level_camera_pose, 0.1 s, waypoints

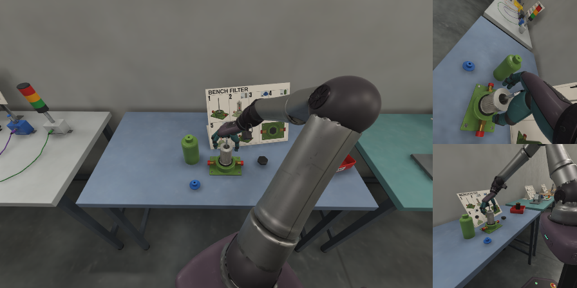R 42 605 548, 0 100 -1, -96 0 26, 73, tips 15 2 125, 24 91 126, 7 91 126, -10 42 61, -22 40 55. Base. Camera 742, 0 73 68, 100 0 0
R510651387500600499404500526073t500500500i500500500m500500500r500500500l500500500 B500500500

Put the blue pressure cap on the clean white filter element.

R510647387500600498404500526073t500501500m500499499r500498503l500499504 B500499500
